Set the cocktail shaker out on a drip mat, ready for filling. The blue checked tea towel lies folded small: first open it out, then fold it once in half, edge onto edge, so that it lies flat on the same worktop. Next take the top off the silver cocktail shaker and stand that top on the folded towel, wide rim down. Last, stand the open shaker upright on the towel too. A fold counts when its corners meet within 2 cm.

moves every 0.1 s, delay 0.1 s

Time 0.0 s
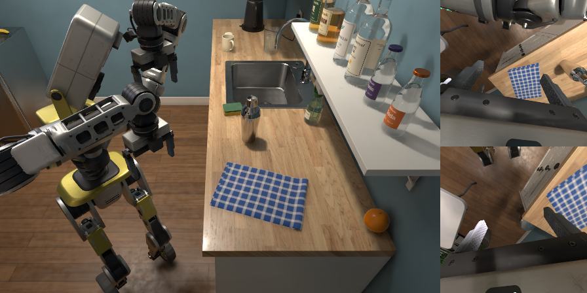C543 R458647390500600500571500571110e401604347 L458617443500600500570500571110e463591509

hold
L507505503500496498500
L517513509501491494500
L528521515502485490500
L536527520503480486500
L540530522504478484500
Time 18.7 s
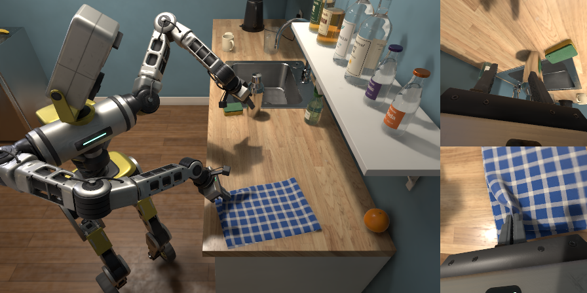C543 R517706407565575514522500402002e425647358 L533673504545582536437500578060e455601525

R535497476504499483500
R536505476503500486500
R535510478502500489500
R530510482502500491500
R523507486501500493540
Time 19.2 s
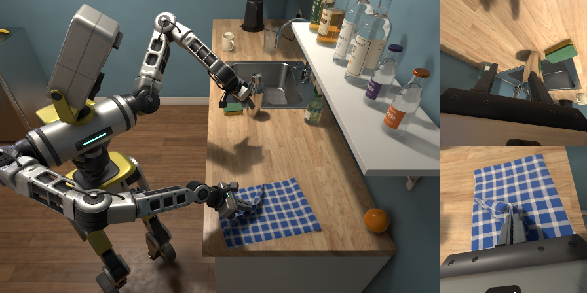C543 R535708395580556519523500403002e426657361 L533673504545582536437500578060e455601525

R513504491
R505502497500500498500
hold
R500498501
R497488502
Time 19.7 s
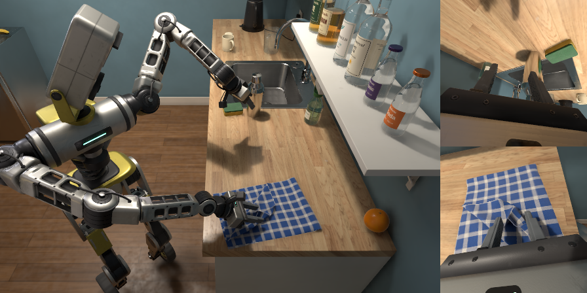C543 R538710393582553519523500403042e426660363 L533673504545582536437500578060e455601525

R492479505500500501500e499480488
R482479512499500507500e498472487
R472484519497500513500
R463494524496500519500
R457503527495500523500
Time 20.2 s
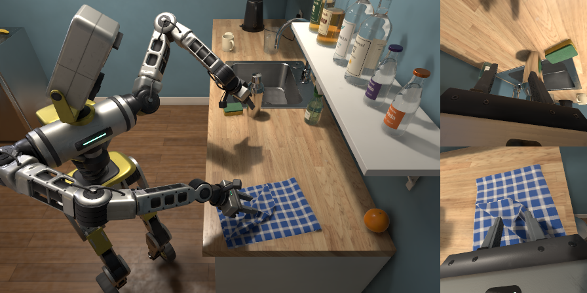C543 R527701400573567517522500403042e425647358 L533673504545582536437500578060e455601525

R458510527494500525500
R462513525495500524500
R472517520497500516500
R482520515
R490523510
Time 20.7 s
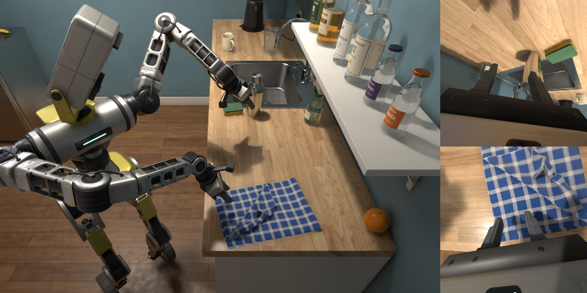C543 R511707411549587511522500402042e427643363 L533673504545582536437500578060e455601525

R494521508
R497513504
R499504501
hold
hold
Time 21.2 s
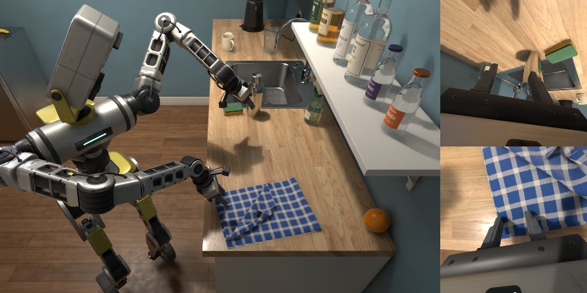C543 R509714413548587511522500402042e428646364 L533673504545582536437500578060e455601525

hold
L500502498498499500500
L499504494494498500500
L497507489490497500500e500502502
L495510484487495501500e500502502
L495511479483493501500e500504503
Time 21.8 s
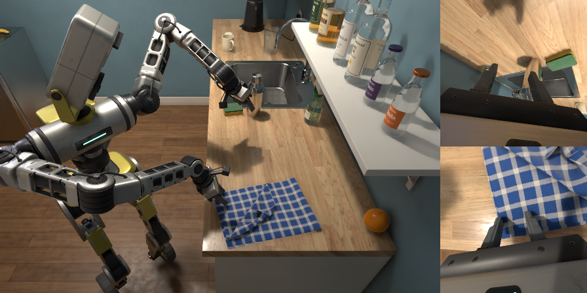C543 R509714413548587511522500402042e428645364 L531676498542587525432512572060e455602525

L495512474479492501500e499507505
L494510469475490502500e499508507
L493508463471487503500e499509507
L493505458468485503500e499510507
L494501454465483505500e499512508
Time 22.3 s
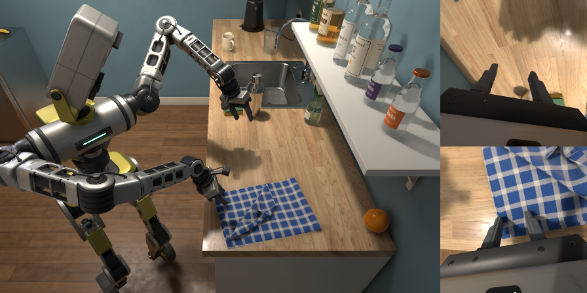C543 R509714413548587511522500402042e428646364 L528680482538592493419537546060e454607529

L495495451462481507500e500513508
L497488451460478509500e500514509
R500500500 L500480451458476511500e500515509
L503472453456475513500e501516508
L507465457454474516500e501518508
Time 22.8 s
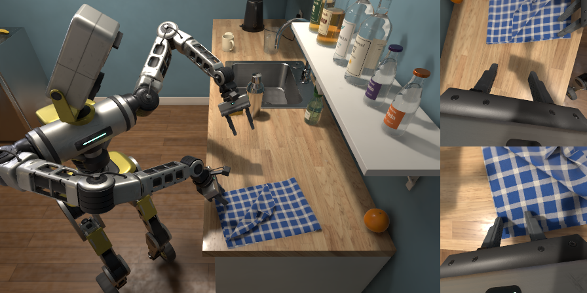C543 R509714413548587511522500402042e428646364 L528670453538570439407526473060e455614533

L511460464452473519500e502519508
L516457473452472523500
L519456482451472526500
L523458492451472528500
L527462501450472531500
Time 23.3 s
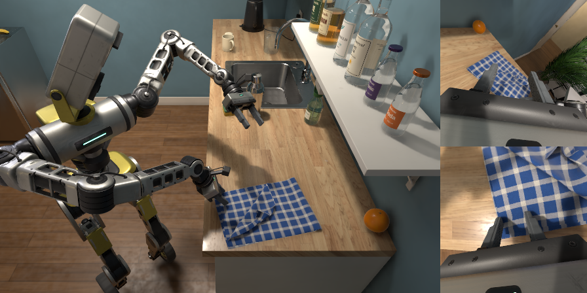C543 R509714413548587511522500402042e428646364 L537650443553528420435453440060e456624537

L530469509450472534500
L532479516450472536500
L533491522450471538500e511521501
L532505525450471540500e513521500
L527520525452471542500e514520499
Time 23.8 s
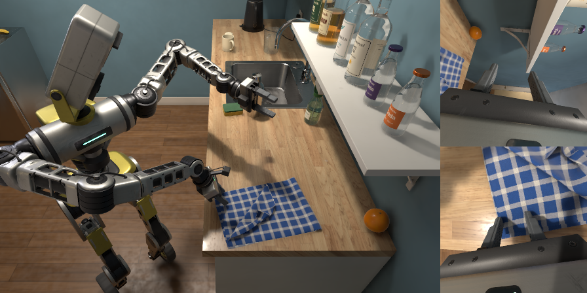C543 R509714413548587511522500402042e428646364 L554642452582508443511401502060e461633538

L520531523455471542500e515517497
L511541519458471543500e516515495
L501548514462471543500e517513493
L490551509468471542500e517513493
L479551504473472541500e517512492
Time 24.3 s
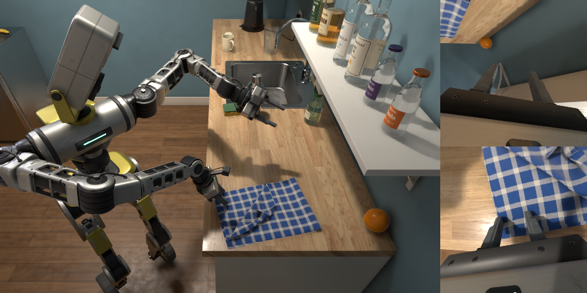C543 R509714413548587511522500402042e428646364 L556666461583550475545468583060e469642535

L471548500478474539500e516511492
L465543498483476537500e515508491
L460536497488477535500e514506492
L457529497492479533500e514505491
L457522497496482530500e513505492
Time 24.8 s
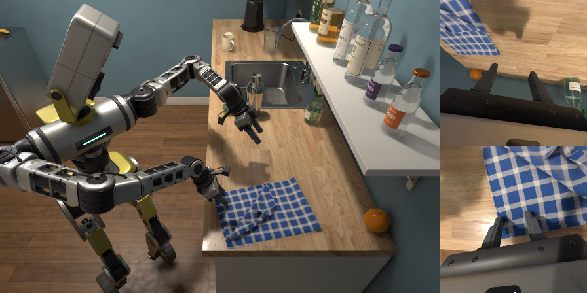C543 R509714413548587511522500402042e428646364 L536686460545588486510511599060e476646531

L459516499499484527500e512503493
L462511500501486524500e510502493
L465507501503489521500e509501493
L469504502504491517500e508501494
L475501502504493514500e506500495
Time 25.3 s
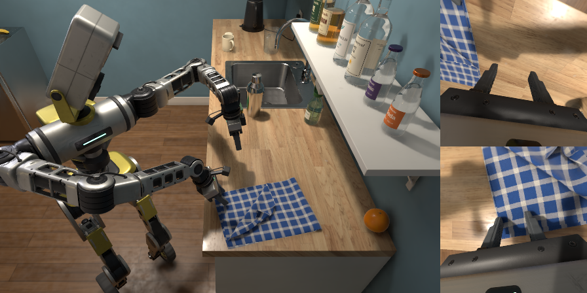C543 R509714413548587511522500402042e428646364 L518690460514599495485507599060e481647528

L480500502504494511500e505500496
L485499502503496508500e504500497
L490499502502498505500e502501498
L495499501501499503500
hold
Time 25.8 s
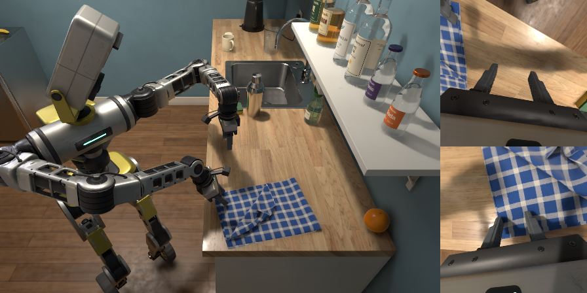C543 R509714413548587511522500402042e428646364 L511690461500600500478500598060e483647526

L500500500
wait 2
R500502500
R501508500
R501512501
R501510501
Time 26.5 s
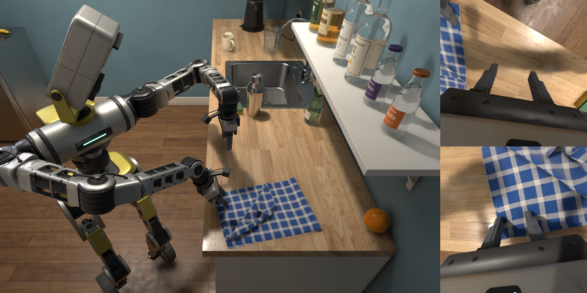C543 R509715413549586511522500402042e428647365 L511689461500600500478500598060e483647526

R500509500
R500507501
R500506501
R500505501
R500504500499500501490
hold
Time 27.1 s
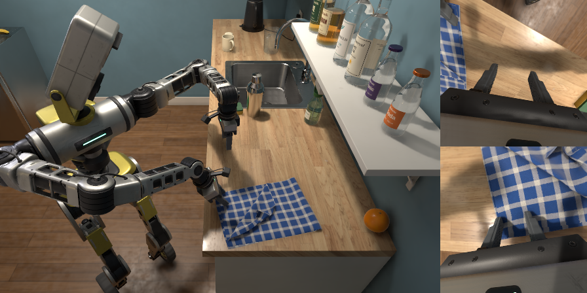C543 R509715413549587511522500402042e428647365 L511690461500600500478500598060e483647526

R501504499500500501490
R501504499500499500490
R500503498499500500496
R500504498
R500504498499500501490
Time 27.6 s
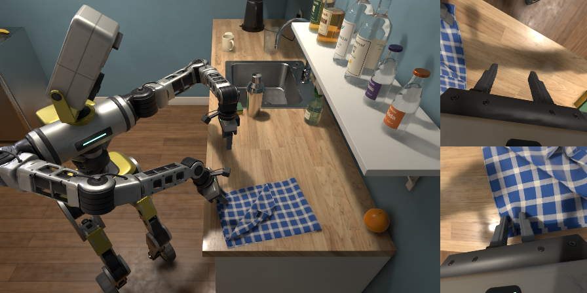C543 R509715413549587511522500402022e428647365 L511690461500600500478500598060e483647526

hold
hold
hold
R500504499500500500494
hold
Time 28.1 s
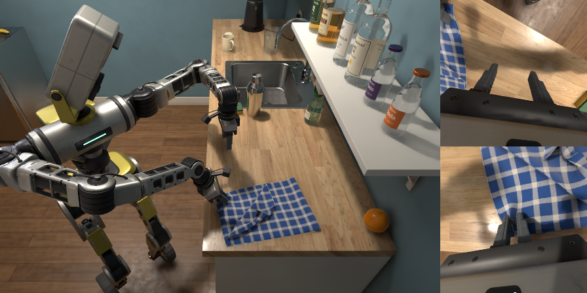C543 R509715413549586512522500403010e428647364 L511690461500600500478500598060e483647526

R500505498
R500504498
hold
R500504498
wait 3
R500504498499500501495
hold
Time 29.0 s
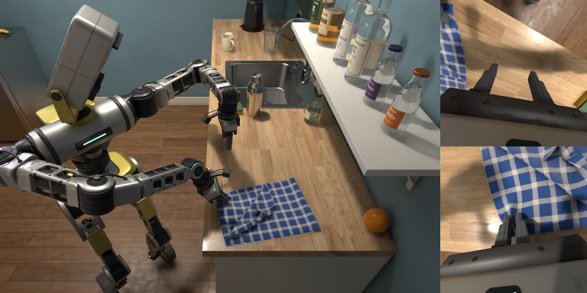C543 R509715413549586511523500403008e428647364 L511690461500600500478500598060e483647526

hold
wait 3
R500500500500500500500
hold
hold
R500501500
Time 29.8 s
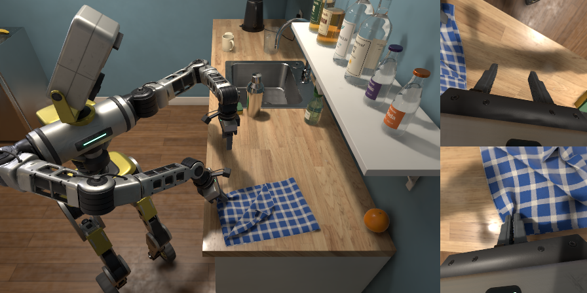C543 R509715413549586511523500403004e428647364 L511690461500600500478500598060e483647526

hold
R500502500500500500512
R500503499500500501500
R499504499
hold
R500503499499500500512
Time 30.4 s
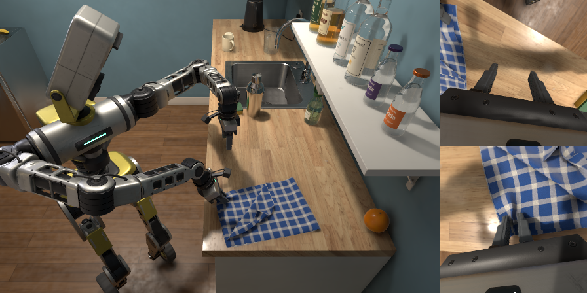C543 R509715412549587512522500403027e428647364 L511690461500600500478500598060e483647526

hold
R499503501500500501500
hold
R500503500500500501513
hold
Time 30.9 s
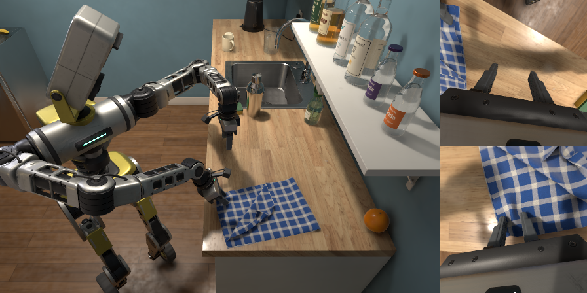C543 R509715412548587511522500403040e428647364 L511690461500600500478500598060e483647526

hold
hold
R500503501500500500506
R500502501
hold
hold
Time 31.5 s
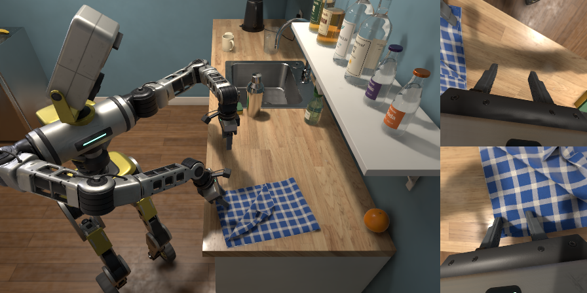C543 R509715412549587511522500403046e428647364 L511690461500600500478500598060e483647526

R499499501500500500496
R499495502
R500493502499501500500
hold
hold
hold
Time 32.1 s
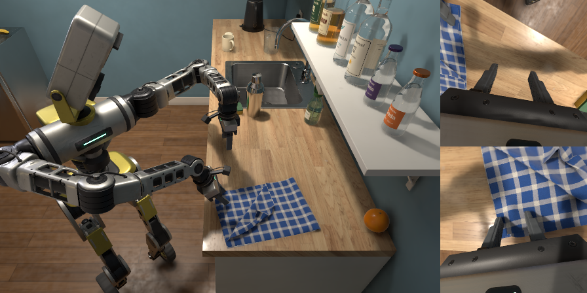C543 R509713413549587510521500402042e428645364 L511690461500600500478500598060e483647526

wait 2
R500504500
R501511499
R501514499
R500509500
R500508500
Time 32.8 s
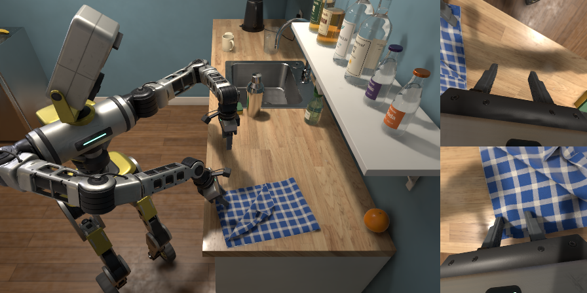C543 R509715413550586511521500402042e428647365 L511689461500600500478500598060e483647526

R500506500
R500504500
hold
R500503500500500501490
R500503499
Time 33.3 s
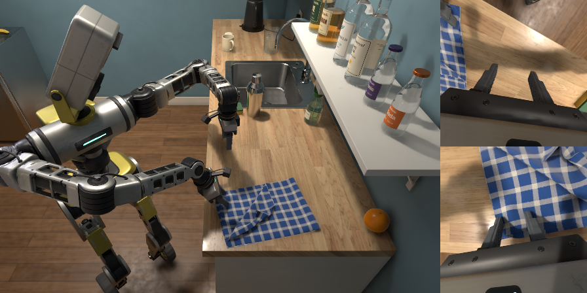C543 R509715413549587511522500402032e428647365 L511690461500600500478500598060e483647526

R500503498499500501497
hold
R500503499499500500490
R500503498500500500490
hold
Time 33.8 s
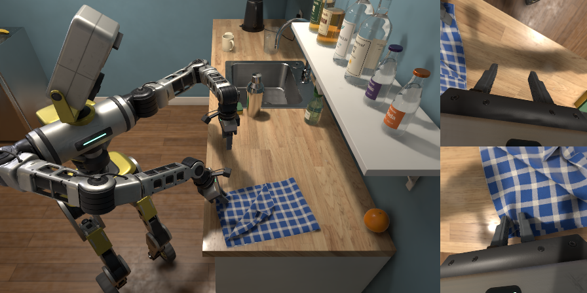C543 R509715413549587511522500402020e428647364 L511690461500600500478500598060e483647526

hold
R500503499499500501491
R500503498
hold
hold
R500502498500500500496
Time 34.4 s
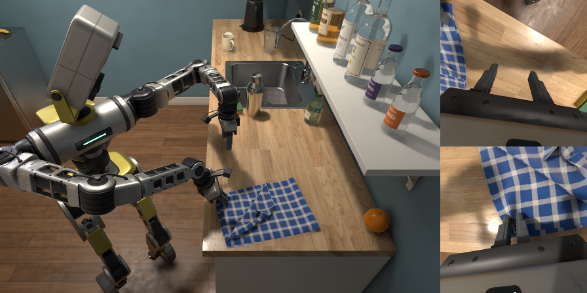C543 R509715412548587511522500402011e428647364 L511690461500600500478500598060e483647526

hold
R500503498
hold
hold
R500503498
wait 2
R500503498499500501495
hold
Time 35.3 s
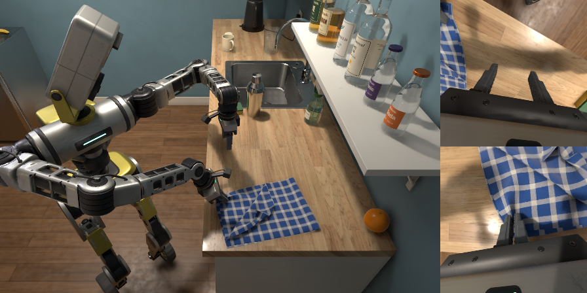C543 R510715412548587511522500402003e428647364 L511690461500600500478500598060e483647526

hold
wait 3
R500498498
R500494498
R501490498500501499500
R501488497500501497500
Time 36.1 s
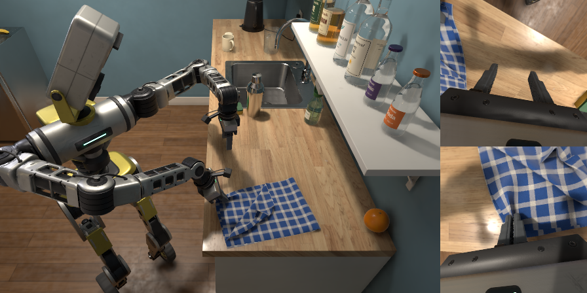C543 R510713411548587511522500402003e427646364 L511690461500600500478500598060e483647526

R502485491501500494500
R503483486502500492500
R503484486502500492500
R503486488502500493500
R502492493501500496500
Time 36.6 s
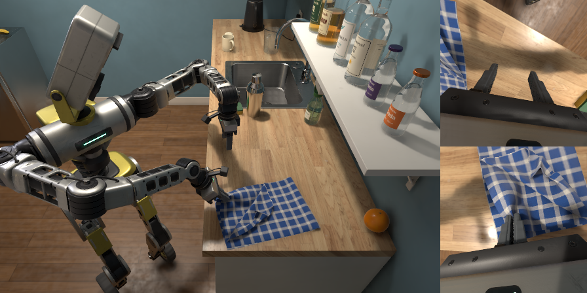C543 R511705406558580512521500402003e424641356 L511690461500600500478500598060e483647526

hold
R500500500
hold
hold
R508494493500500497500
R517488487501500494500 L500501498500500500475
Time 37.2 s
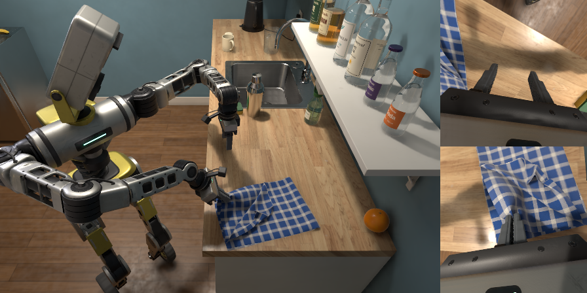C543 R512703404561578513521499402003e423641355 L511690461500600500478500598060e483647526

R524483481502500492500 L498503489500499500500
R528480478502500491500 L495506477
R531477475502500490500 L492509465500499500500
R531477475502500490500 L490511458500498500500
R531477475502500490500 L490512454500498500500
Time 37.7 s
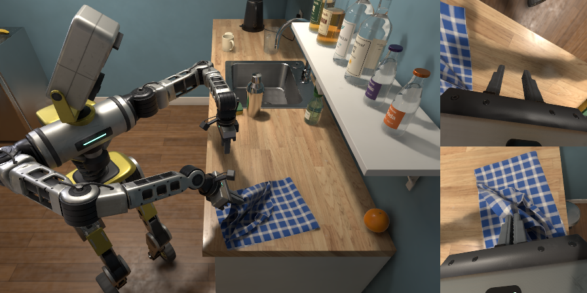C543 R525694394571568515521500402003e423643354 L508693450500600500477500597035e492646517

R531477476502500490500 L490513453500498500500
R531477477502500489500 L490513453499498500500
R530477478502500490500 L490512454499498500500
R525481480502500492500 L491513456e520501458
R518487485501500494500 L492516460500499500500
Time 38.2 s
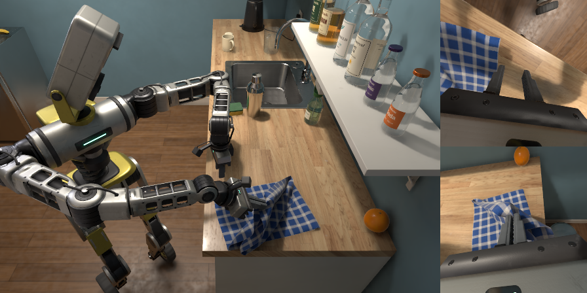C543 R543681380583553518522500402003e426649360 L503700423500600500473500596035e506647495

R510493492500500496500 L496518469
L499521477
L501521484
L502519489
L502512495
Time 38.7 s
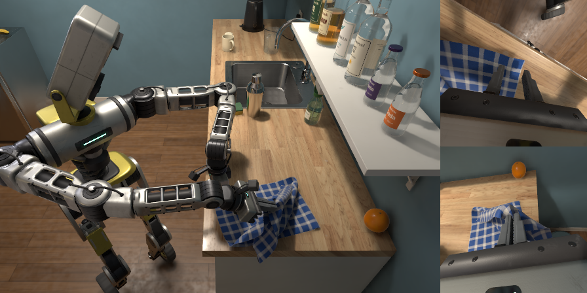C543 R545679378584550518522500402003e427650362 L502711411500600501472499596035e509651482

hold
L500500500
hold
hold
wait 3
L498491508
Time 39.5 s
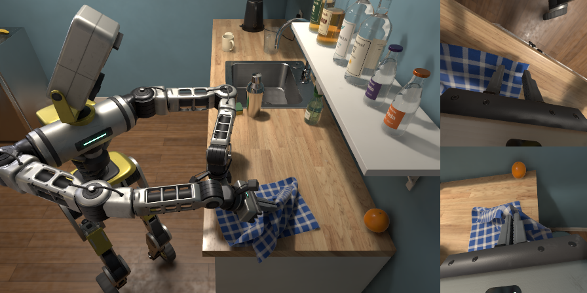C543 R545679378584550518522500402003e427650362 L502712410500600500472500596035e509651482

L496482517
L494477526
R498500501 L495477533
R491506507499499503500 L499480540
R482512515498499506500 L502483545
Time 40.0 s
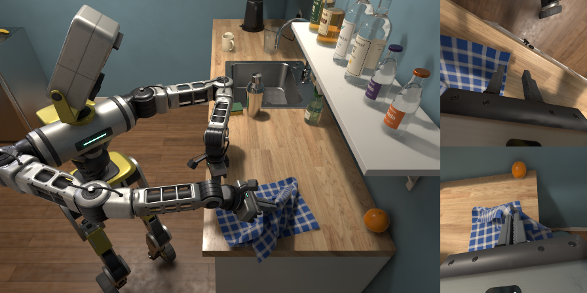C543 R544680379584552519522499402003e426649360 L500701425500600500472500596035e505648497

R473519523498498509500 L504486548
R468523526498498511500 L505488549
R466525527497498513500 L505488549
R466524528497498513500 L505489547
R467523528497497512500e500490500 L503491539
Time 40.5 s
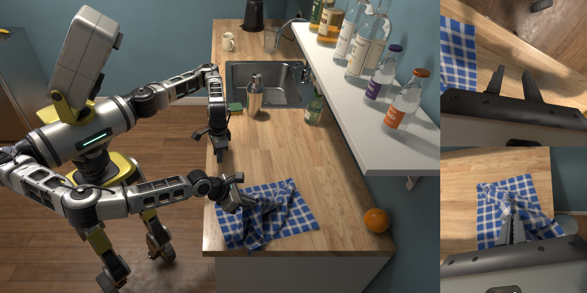C543 R527691393571568518525499403003e423644354 L503694451500600500472500596035e489646521

R469522527497498511500e501490503 L503493528
R474521526498499509500 L502496515
R478520524498499508500
R480519523498499507500
R481518524498500507500
